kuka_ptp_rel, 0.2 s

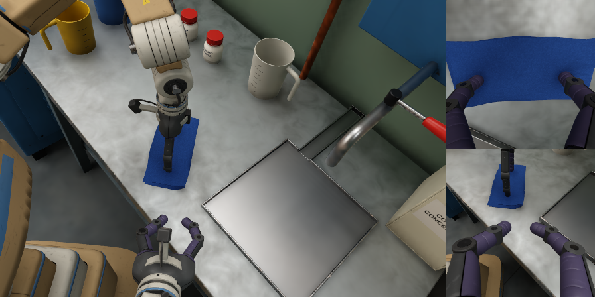R joints 65 10 -54 99 -64 -12 159, 371 115 892, 2 84 -54, 100 -2 0, 24, tips 0 -20 146, 0 20 147. L joints -49 135 46 124 -63 12 69, 340 326 819, 0 0 -100, 4 100 0, 100, tips 0 59 146, 0 -58 146. Torso joints 378. Camera 402 -98 1490, 7 54 -84, 99 5 12

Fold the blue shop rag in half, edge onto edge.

R: GRIP(24.4)
L: PTP_REL {A1 -0.30, A2 0.08, A3 -0.06, A4 0.11, A5 0.21, A6 -0.35, A7 0.17}
L: GRIP(100.0)
